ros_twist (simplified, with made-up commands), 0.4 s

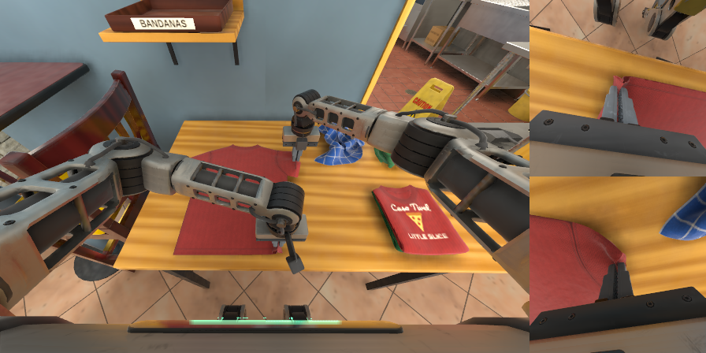R 568 -113 51, 0 0 -100, 0 -100 0, 3. L 269 -36 35, 0 0 -100, 0 100 0, 5. Base. Head 0 52. Camera 115 0 516, 62 0 -79, 0 -100 0

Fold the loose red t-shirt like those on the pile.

right_twist: {linear: {x: -0.002, y: -0.024, z: 0.033}, angular: {x: 0.00, y: 0.00, z: 0.00}}
right_gripper: {position: 0.005}
left_twist: {linear: {x: 0.001, y: -0.037, z: 0.007}, angular: {x: 0.00, y: 0.00, z: 0.00}}
left_gripper: {position: 0.006}
cmd_vel: {linear: {x: 0.000, y: 0.000}, angular: {z: 0.000}}
head: {pan: 0.00, tilt: 0.00}
